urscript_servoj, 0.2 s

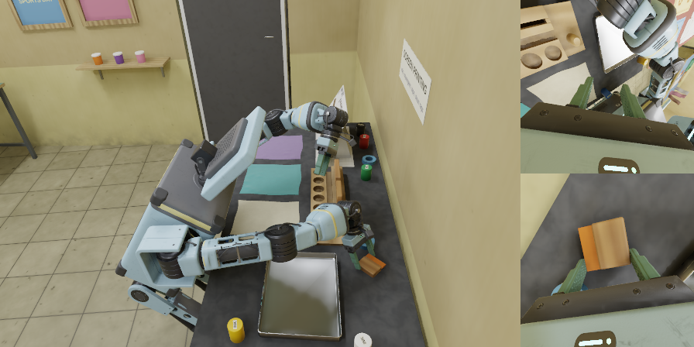R joints 127 -7 -108 45 81 -81 95, 693 -32 18, 31 -28 -91, -66 -75 0, 76. L joints 146 35 -89 73 -39 96 23, 530 139 293, -26 -56 -79, -34 -71 62, 50. Torso joints 306. Base. Camera 518 -1008 1112, -15 80 -58, 99 12 -9
servoj([2.2239, -0.1163, -1.8893, 0.7792, 1.4132, -1.4161, 1.6542]) # right
rq_move(79) # right
servoj([2.5530, 0.6190, -1.5551, 1.2806, -0.6787, 1.6670, 0.4004]) # left
rq_move(139) # left
set_torso([0.306])
set_base([0.000, 0.000, 0.0000])

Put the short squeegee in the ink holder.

rq_move(104) # right
